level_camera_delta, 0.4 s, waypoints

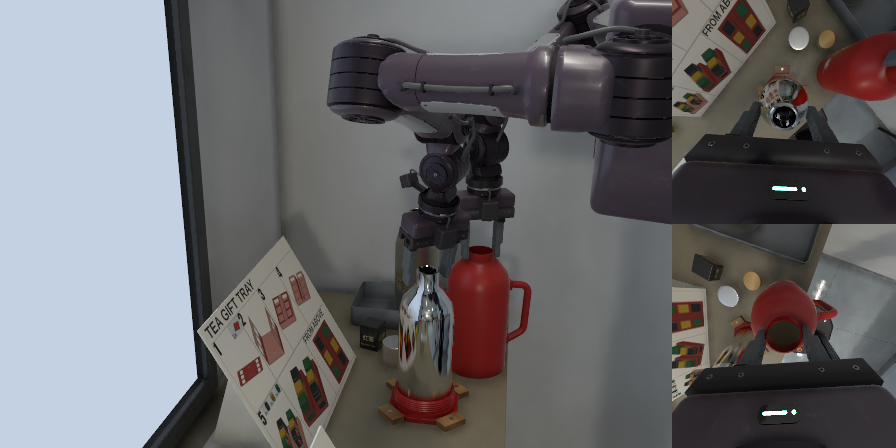R 276 511 1302, 0 100 0, 99 0 13, 51. L 153 496 1159, -9 98 19, 90 0 43, 66. Base. Camera 761, 0 33 94, 100 1 0

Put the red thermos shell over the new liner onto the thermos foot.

R499483501501498501490 L498479501 B500500500
